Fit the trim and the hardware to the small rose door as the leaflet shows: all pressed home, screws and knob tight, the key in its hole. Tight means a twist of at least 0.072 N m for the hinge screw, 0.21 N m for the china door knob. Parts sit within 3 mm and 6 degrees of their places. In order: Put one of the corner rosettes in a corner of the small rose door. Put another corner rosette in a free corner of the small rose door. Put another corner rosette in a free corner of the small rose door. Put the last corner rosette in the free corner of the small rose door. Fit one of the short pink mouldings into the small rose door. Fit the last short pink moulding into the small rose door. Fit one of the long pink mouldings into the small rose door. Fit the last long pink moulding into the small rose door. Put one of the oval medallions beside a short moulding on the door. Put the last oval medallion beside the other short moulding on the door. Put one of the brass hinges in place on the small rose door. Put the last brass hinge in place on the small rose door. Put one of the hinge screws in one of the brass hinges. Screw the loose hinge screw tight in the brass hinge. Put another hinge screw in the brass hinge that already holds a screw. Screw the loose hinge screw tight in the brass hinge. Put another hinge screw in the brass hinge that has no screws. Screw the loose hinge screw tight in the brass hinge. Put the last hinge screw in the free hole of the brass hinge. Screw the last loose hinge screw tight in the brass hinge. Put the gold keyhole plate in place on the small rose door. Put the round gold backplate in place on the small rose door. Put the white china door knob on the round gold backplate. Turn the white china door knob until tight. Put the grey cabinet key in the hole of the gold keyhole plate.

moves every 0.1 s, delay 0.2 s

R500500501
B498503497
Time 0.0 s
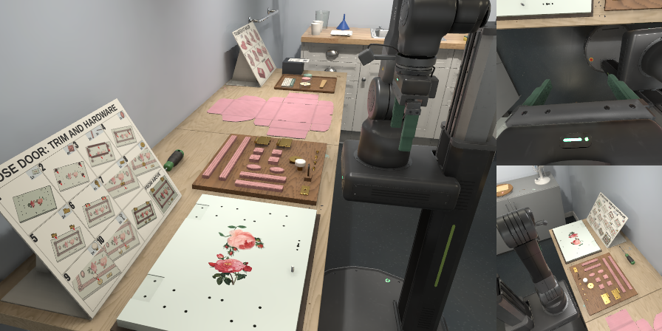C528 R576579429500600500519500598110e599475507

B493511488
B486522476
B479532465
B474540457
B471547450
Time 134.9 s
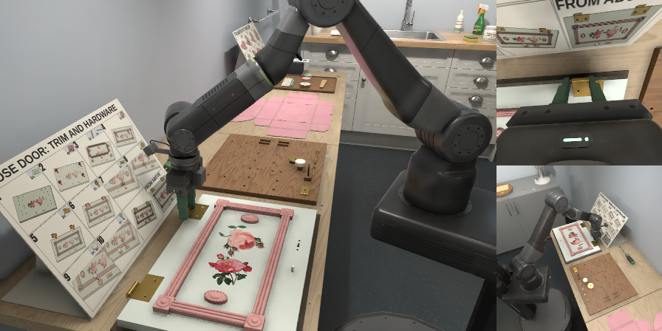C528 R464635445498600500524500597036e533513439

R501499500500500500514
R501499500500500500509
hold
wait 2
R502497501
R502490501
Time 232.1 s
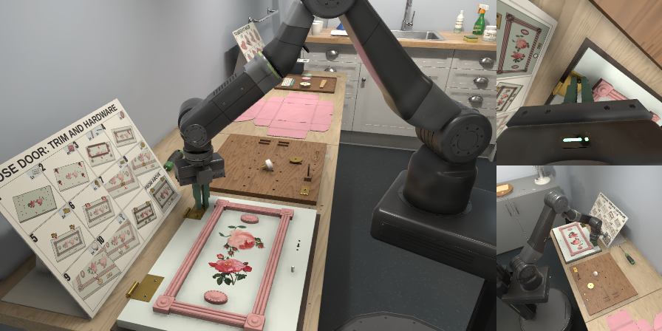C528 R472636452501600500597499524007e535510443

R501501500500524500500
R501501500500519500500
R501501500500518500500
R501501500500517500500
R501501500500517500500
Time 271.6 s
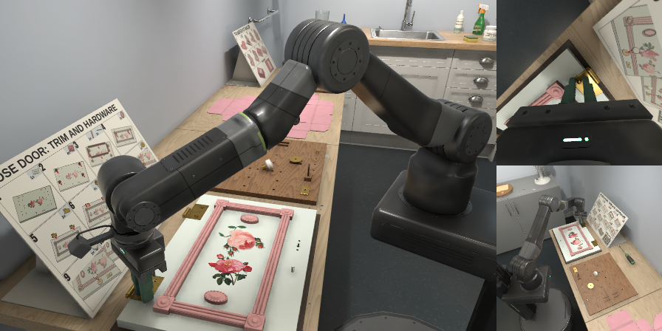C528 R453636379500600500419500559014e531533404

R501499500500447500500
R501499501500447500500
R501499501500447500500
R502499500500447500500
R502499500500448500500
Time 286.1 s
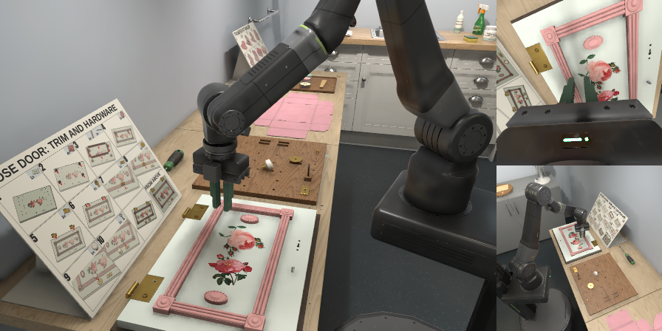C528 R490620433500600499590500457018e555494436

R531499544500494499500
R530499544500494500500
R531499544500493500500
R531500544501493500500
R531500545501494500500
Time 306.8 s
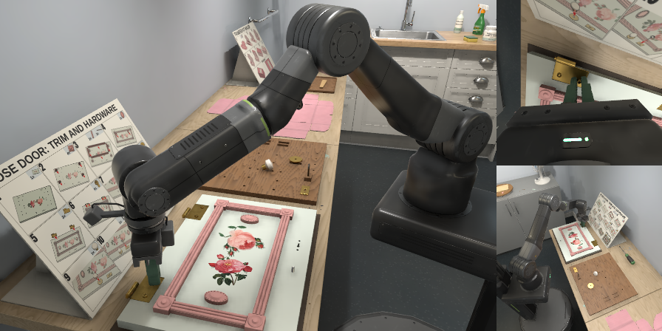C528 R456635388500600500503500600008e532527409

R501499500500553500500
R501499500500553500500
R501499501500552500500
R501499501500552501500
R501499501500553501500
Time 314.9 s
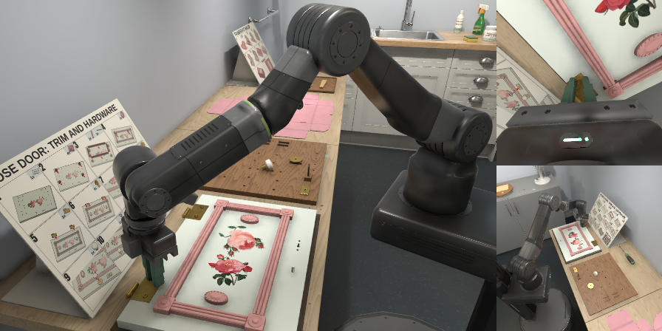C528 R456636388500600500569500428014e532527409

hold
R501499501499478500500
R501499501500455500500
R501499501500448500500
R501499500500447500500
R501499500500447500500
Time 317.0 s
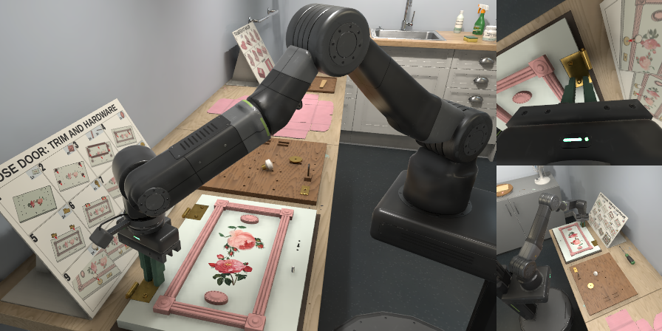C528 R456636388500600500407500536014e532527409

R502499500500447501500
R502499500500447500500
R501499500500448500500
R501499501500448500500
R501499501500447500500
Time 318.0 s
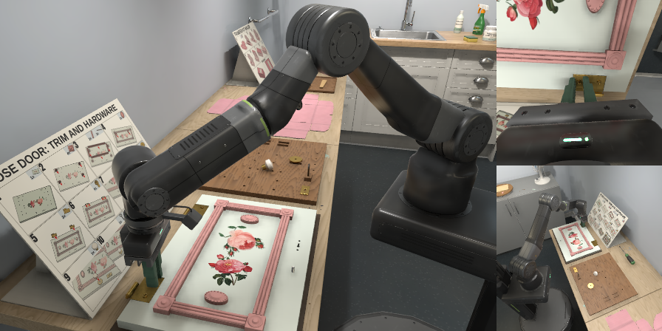C528 R456636388500600500508500400014e532528409

R501499500500517500500
R501499500500542500500
R501499500500552501500
R501499500500553500500
R501499500500552500500
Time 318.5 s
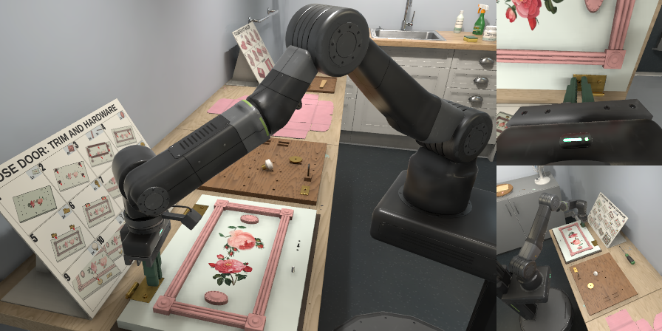C528 R456636388500600499468499405008e532527409

R501498500500552500500
R501498500500553500500
R501498500500553500500
R501498500500553500500
R501498501500552500500
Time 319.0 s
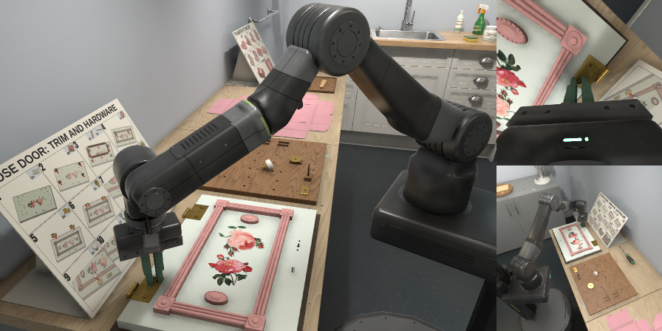C528 R456636388500600500403500477008e532527409

R501498501500552500500
R501498500500553500500
R501498500500553500500
R501498500500553500500
R501498500500553500500
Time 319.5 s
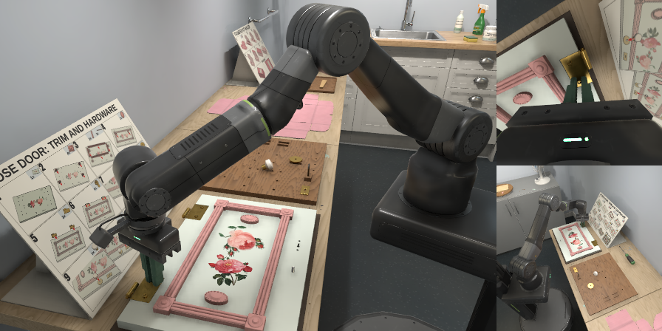C528 R456636388500600500429500571008e532527409

R501498500500552500500
R501498501500553500500
R501498501500553500500
R501498501500553500500
R501498500500553500500
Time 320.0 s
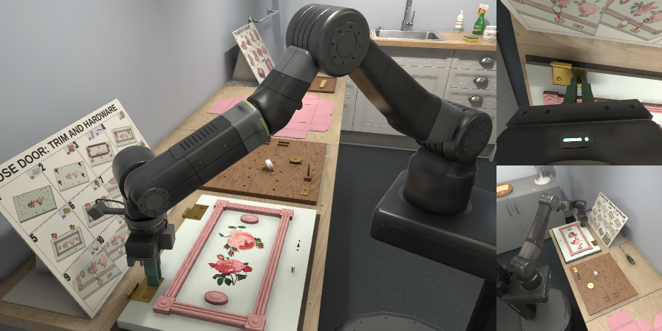C528 R456636388500600500522500597008e532527409

R501498500500553500500
R501498500500553500500
R501498501500553500500
R501498501500553500500
R501498501500553500500
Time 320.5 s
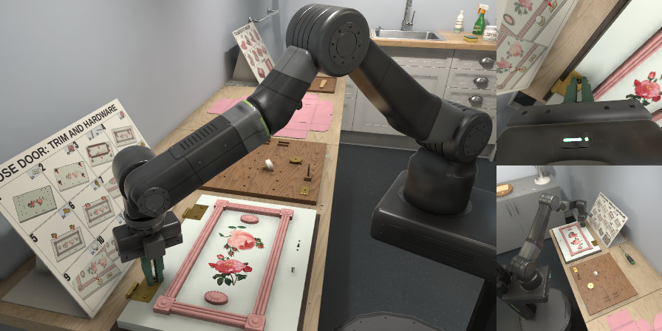C528 R456636388500600500595500532008e532527409

R501498500500553500500
R501498500500553500500
R501498500500550500514
R501498501500533500506
R501498501500515500500
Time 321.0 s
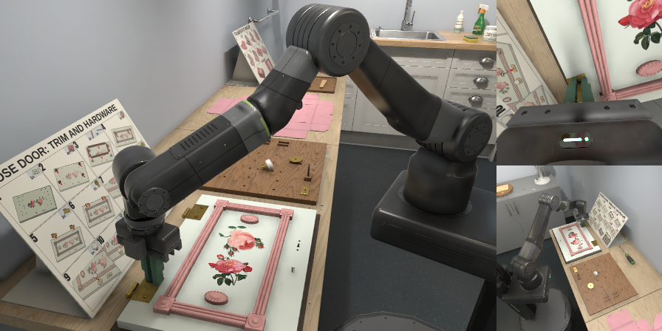C528 R456636388500600500578500438008e532527409

R501498501500506500500
R502500500
R502500500
hold
hold
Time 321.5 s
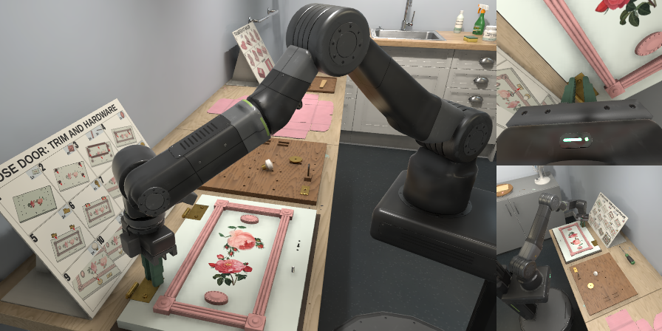C528 R456636388500600500569500427014e532527409

hold
R501499500500477500500
R501499500500455500500
R501499500500448500500
R501499500500447500500
R501499500500447500500
R501499501500447500500
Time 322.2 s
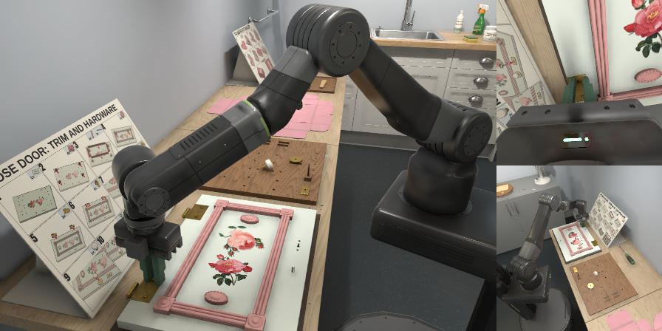C528 R456636388500600500599500483014e532528409

R501499501500448500500
R501499501500448500500
R502499500500447500500
R501499500500447500500
R501499500500447500500
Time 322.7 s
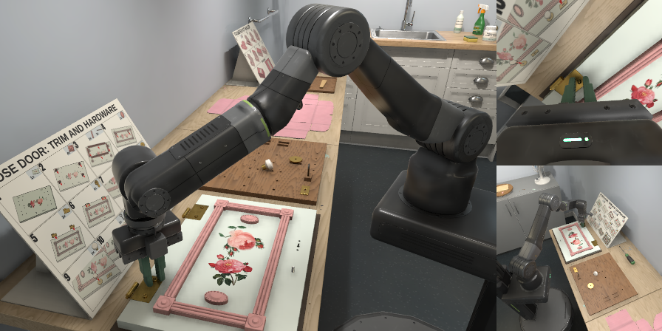C528 R456636388500600500566500575014e532527409

R501499501500448500500
R501499500500448500500
R501499500500447500500
R501499500500447500500
R501499501500448500500
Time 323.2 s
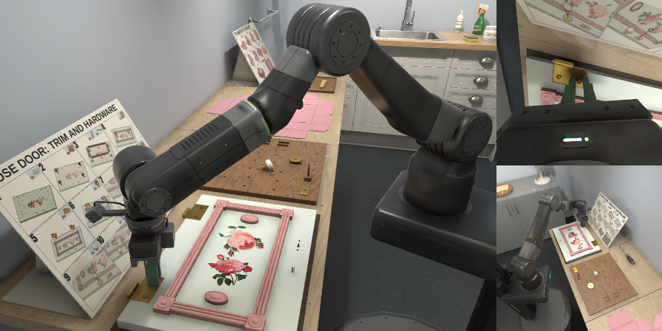C528 R456636388500600500471500596014e532527409

R501499501500448500500
R502499500500447500500
R502499500500447500500
R501499500500447500500
R501499500500447501500
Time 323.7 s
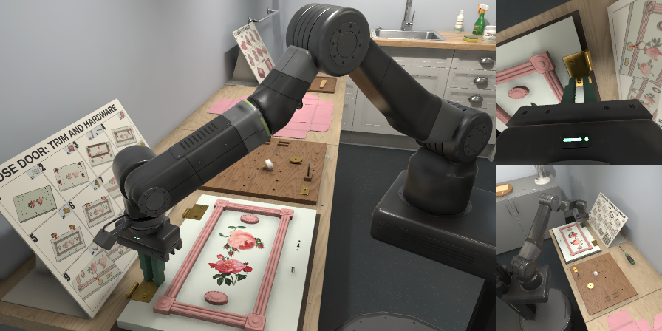C528 R456636388500600500403500526014e532527409

R501499500500448501500
R501499501500448500500
R501499501500447500500
R501499500500447500500
R501498500500447500500
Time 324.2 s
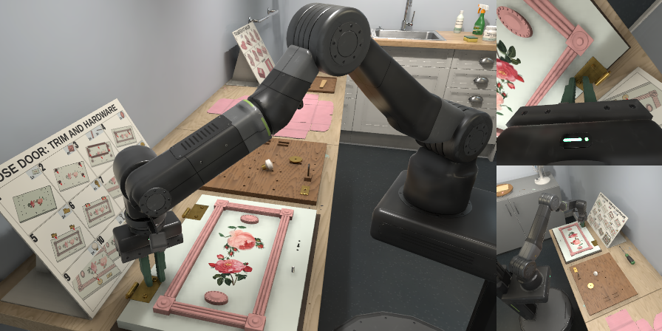C528 R456636388500600500427500432014e532527409

R501499500500448500500
R501499501500451500486
R501499500500467500500
R501499500
R502499500500517500500
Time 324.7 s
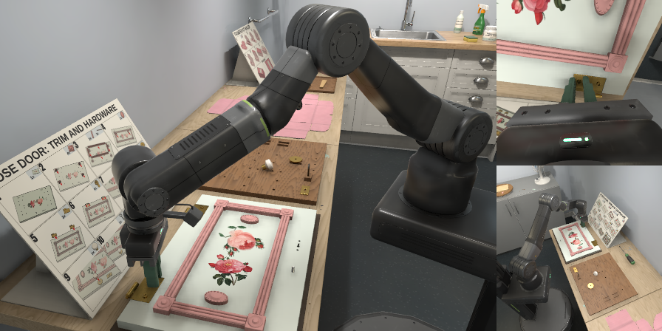C528 R456636388501600500513500401014e532528409

R502499501500542501500
R502499500499552501500
R501499500499553500500
R501499500500553499500
R501499500500553500500
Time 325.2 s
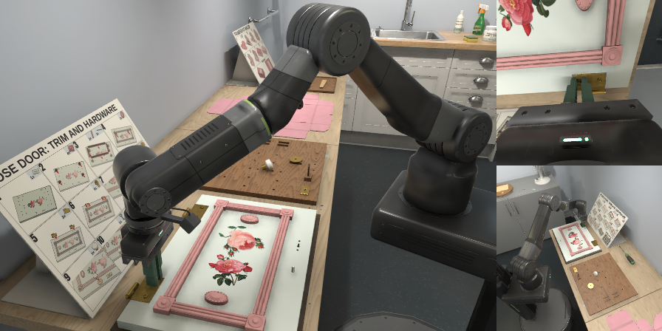C528 R456636388499600500458499409008e532527409

R501499500500553500500
R501499500500553500500
R501499500500553500500
R501499500500553500500
R501499500500552500500
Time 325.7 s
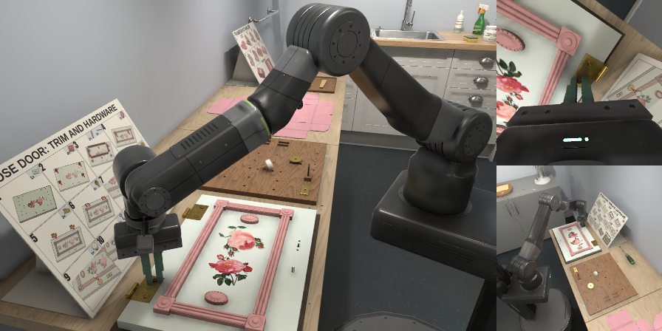C528 R456636388500600500401500488008e532527409

R501499500500552500500
R501499500500553500500
R501499500500553500500
R501499500500553500500
R501499500500553500500
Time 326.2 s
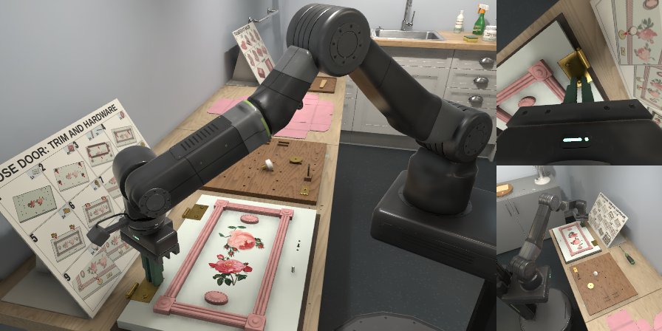C528 R456636388500600500438500578008e532527409

R501499500500553500500
R501499500500553501500
R501499500500553501500
R501499500500553500500
R501499500500553500500
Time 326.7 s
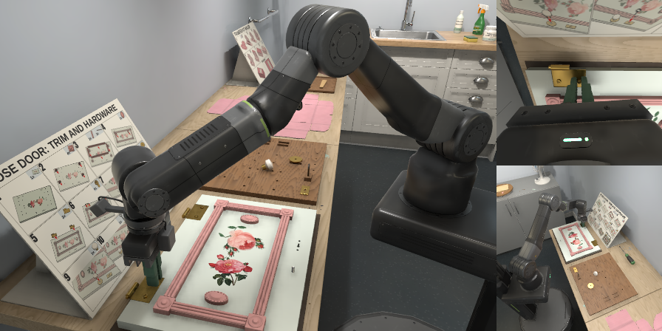C528 R456636388500600501534499594008e532528409

R501499500500553501500
R501499500500552501500
R501499500499552500500
R501498500499553500500
R501498500500553500500
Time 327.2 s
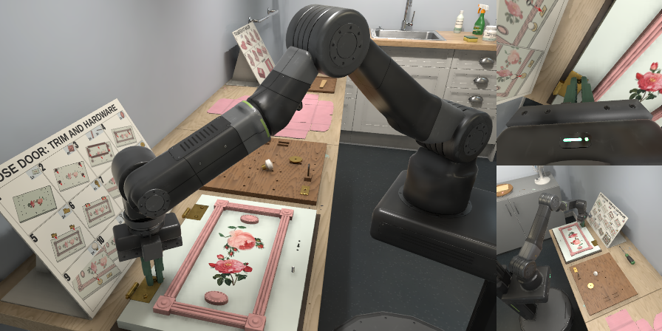C528 R456636388500600501598499521008e532528409

R501498500500553500500
R501498500500550500514
R502498500500534500506
R502498500500516500500
hold
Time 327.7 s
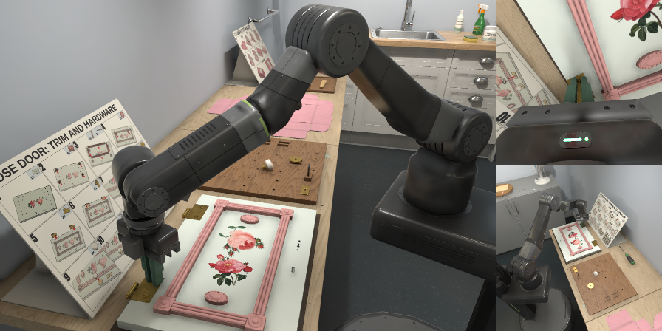C528 R456636388501600500573499432008e532528409

R501499501
hold
hold
hold
hold
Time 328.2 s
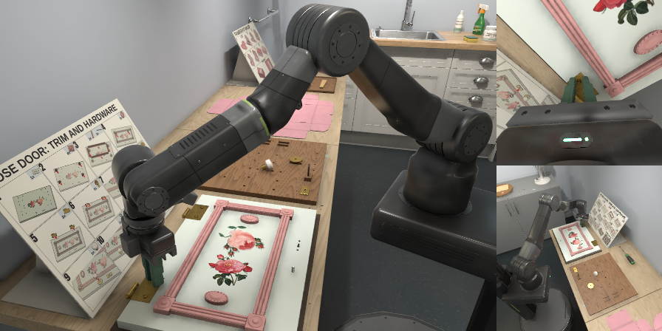C528 R456636388501600500567499426014e532528409

R501499500500478501500
R501499500500455501500
R501499500500448500500
R501499501500447500500
R501499501500447500500
R502499500500447500500
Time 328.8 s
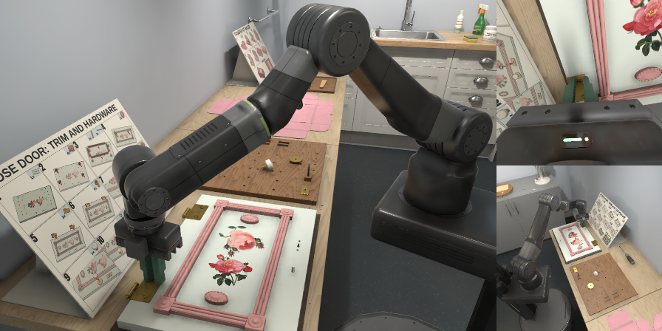C528 R456636388500600500598500481014e532527409

R501499500500447500500
R501499500500447500500
R501499501500448500500
R501499501500448500500
R501499500500447500500
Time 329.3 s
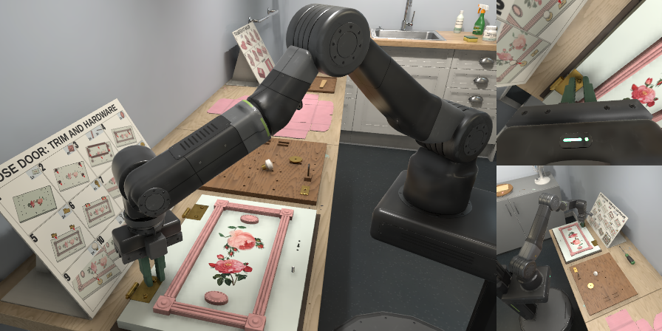C528 R456636388500600500567500574014e532527409

R501499500500447500500
R501499500500447500500
R501499501500447500500
R501499501500447500500
R501499500500448500500
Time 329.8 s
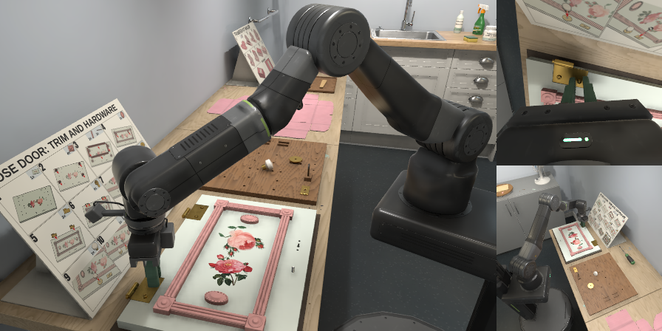C528 R456636388500600500472500596014e532527409

R501499500500448500500
R502499500500447500500
R501499501500447500500
R501499500500447500500
R501499500500447500500
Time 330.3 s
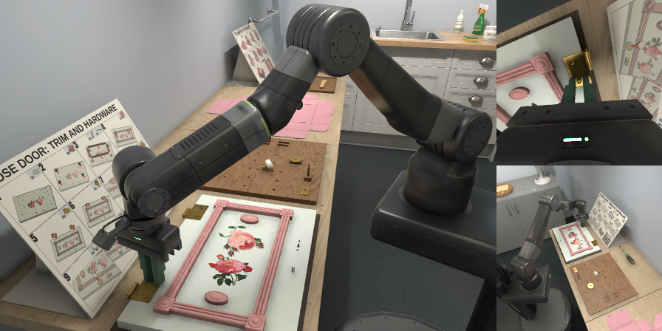C528 R456636388500600500404500527014e532527409

R501499500500447500500
R501499501499447500500
R501499501499448500500
R501499500500448501500
R501499500500447501500
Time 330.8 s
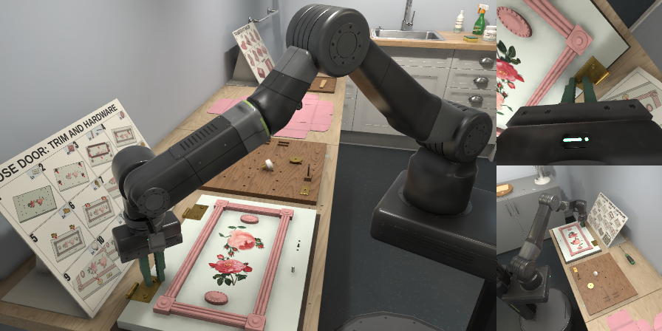C528 R456636388500600500426500432014e532527409

R502499500500447500500
R501499501500451500486
R501499500500467500500
R501499500500485500500
R501499500500495500500
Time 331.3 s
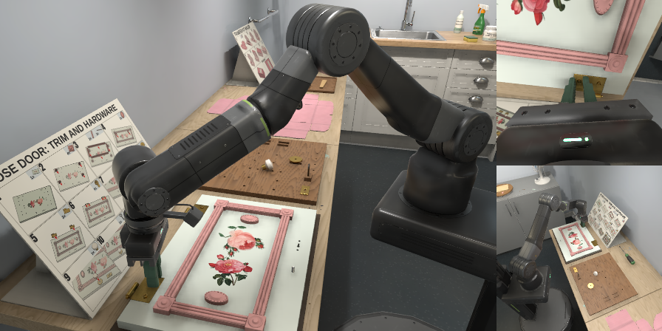C528 R456636388500600500512500401014e532528409

hold
hold
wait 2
R501499501500522500500
R501499501500544500500
R501499501500550501500
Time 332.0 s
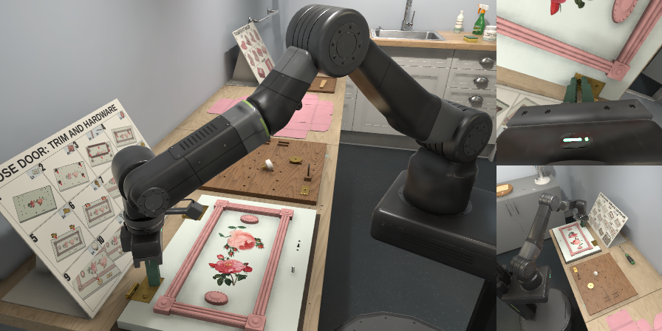C528 R456636388501600500516500401008e532528409

R501499500500551501500
R501499500500551500500
R501499500500551500500
R501499500500551500500
R501499500500551500500
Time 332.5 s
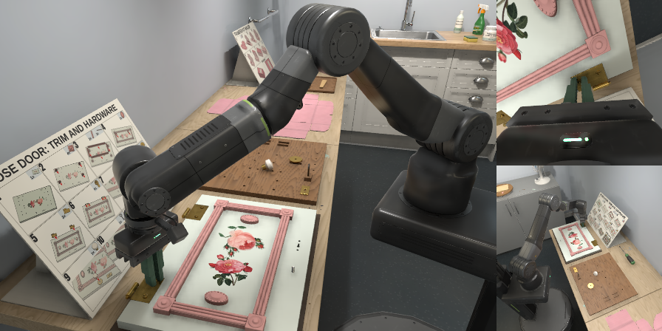C528 R456636388500600500427500431008e532527409

R501499500500552500500
R501499500500552500500
R501499500500551500500
R501499500500551500500
R501499500500551500500
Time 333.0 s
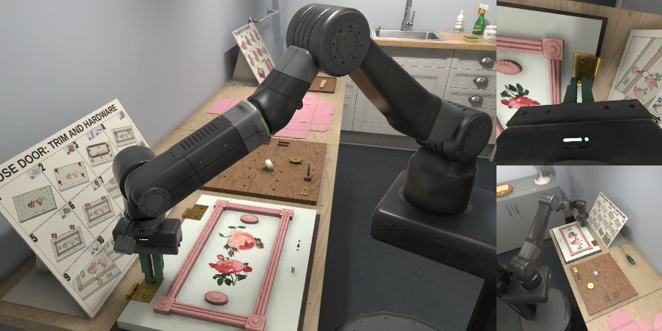C528 R456636388500600500403500523008e532527409

R501499501500551500500
R501499501500551501500
R501499501500551501500
R501499500500552500500
R501499500500552500500
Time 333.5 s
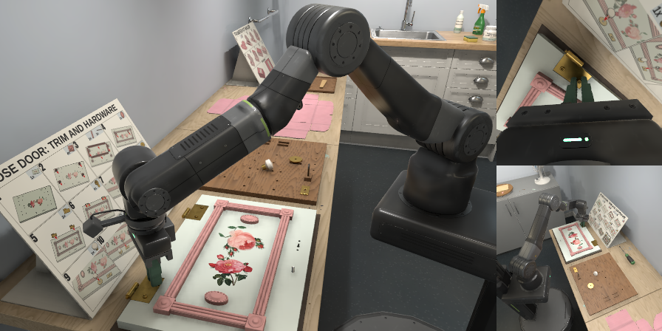C528 R456636388500600500466500594008e532527409

R501499501500551500500
R501499501500551500500
R501498501500551500500
R501498501500551500500
R501498501500551500500
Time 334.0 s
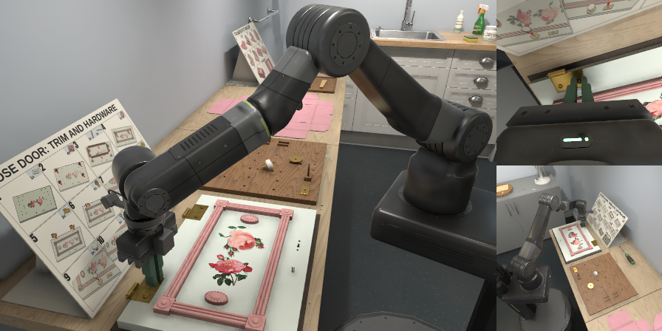C528 R456636388500600500560500580008e532528409

R501499501500550500500
R501499501500538500500
R501500501500525500500
R501500501500519500500
R501500501500518500500
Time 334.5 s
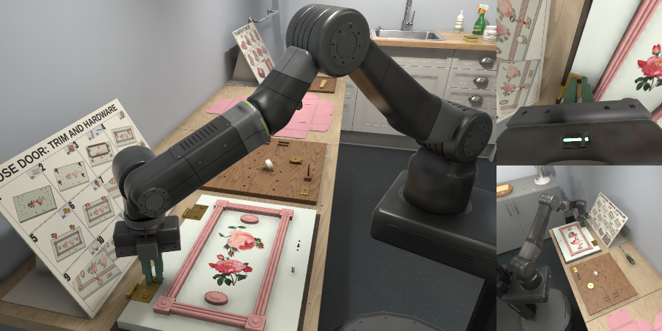C528 R456636388500600500600500509008e532528409

R501500501500518500500
R501500501500518500500
R501500501500518500500
R501500501500518500500
R501500501500518500500
